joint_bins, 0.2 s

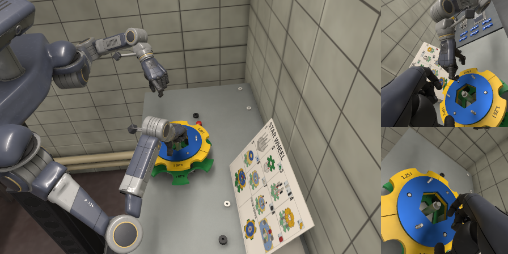R joints 22 57 -71 101 60 -74 -9, 428 52 197, 7 -1 -100, 27 96 1, 33, tips 15 13 109, 16 80 110, 6 44 74, -10 40 66, -21 39 60. L joints 90 79 -73 116 117 -70 -38, 374 228 313, 10 -18 -98, -46 86 -21, 33, tips 15 -14 109, 15 -80 110, 6 -43 74, -10 -40 66, -21 -39 60. Torso joints 691. Base. Camera 519 -661 974, -2 72 -69, 100 -4 -7

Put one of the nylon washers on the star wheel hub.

129 128 128 129 128 128 128 89 128 128 128 128 128 128 128 128 128 128 128 128 128 128 128 128 128 128 128 128 128 129 88 128 128 128 128 128 128 128 128 128 128 128 128 128 128 128 128 128 128 128
